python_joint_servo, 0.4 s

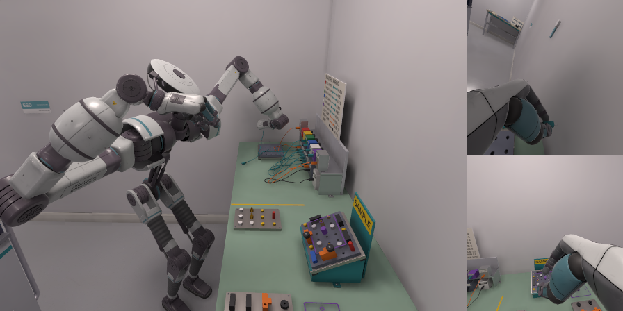R joints 113 80 -34 133 105 -66 61, 495 -205 524, 11 62 -78, 96 15 25, 9, tips 21 37 153, 23 79 155, 9 54 92. L joints 47 123 -70 111 80 -95 -126, 87 871 161, -40 79 -47, 87 49 9, 0, tips 21 -43 153, 24 -71 155, 9 -56 79. Torso joints 392. Base. Camera 1070 -854 786, -55 74 -40, 81 58 -4
right.servo_j([1.969, 1.400, -0.594, 2.323, 1.833, -1.145, 1.061])
right.gripper.move(0.009)
right.move_thumb(0.021, 0.037, 0.153)
right.move_index(0.023, 0.079, 0.155)
right.move_middle(0.009, 0.054, 0.092)
left.servo_j([0.826, 2.150, -1.218, 1.936, 1.400, -1.650, -2.201])
left.gripper.move(0.000)
left.move_thumb(0.021, -0.043, 0.153)
left.move_index(0.024, -0.071, 0.155)
left.move_middle(0.009, -0.056, 0.079)
torso.move(0.392)
base.move(0.000, 0.000, 0.000)

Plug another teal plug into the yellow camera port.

right.servo_j([1.970, 1.401, -0.593, 2.322, 1.834, -1.145, 1.061])
right.move_thumb(0.021, 0.036, 0.153)
left.servo_j([0.787, 2.194, -1.202, 2.065, 1.122, -1.589, -2.183])
left.move_thumb(0.023, -0.057, 0.149)
left.move_index(0.026, -0.057, 0.151)
left.move_middle(0.009, -0.056, 0.078)
